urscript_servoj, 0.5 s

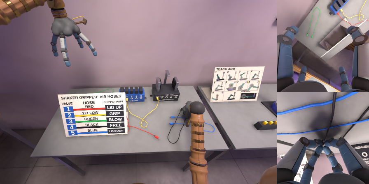R joints 59 6 -48 119 -8 -89 -26, 658 -433 33, 51 -31 -80, 85 31 42, 10, tips 0 -17 178, 17 4 178, 0 13 175, -11 -1 175. L joints 46 106 -78 76 -77 105 -57, 765 336 477, 0 0 -100, 0 -100 0, 195, tips 0 110 179, 110 0 179, 0 -110 179, -110 0 179. Torso joints 332. Base. Camera 119 -2 781, 72 -3 -70, -4 -100 0
servoj([1.0277, 0.1093, -0.8339, 2.0836, -0.1368, -1.5485, -0.4544]) # right
rq_move(242) # right
set_thumb([0.000, -0.017, 0.178]) # right
set_index([0.017, 0.004, 0.178]) # right
set_middle([0.000, 0.013, 0.175]) # right
set_ring([-0.011, -0.001, 0.175]) # right
servoj([0.7995, 1.8577, -1.3620, 1.3182, -1.3380, 1.8360, -0.9903]) # left
rq_move(0) # left
set_thumb([0.000, 0.110, 0.179]) # left
set_index([0.110, 0.000, 0.179]) # left
set_middle([0.000, -0.110, 0.179]) # left
set_ring([-0.110, 0.000, 0.179]) # left
set_torso([0.332])
set_base([0.000, 0.000, 0.0000])

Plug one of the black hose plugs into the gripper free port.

servoj([1.0449, 0.1191, -0.8104, 2.1010, -0.0386, -1.5469, -0.4865]) # right
rq_move(247) # right
set_thumb([0.000, -0.013, 0.176]) # right
set_index([0.011, 0.000, 0.175]) # right
set_ring([-0.011, 0.000, 0.174]) # right
set_base([0.000, 0.000, -0.0002])
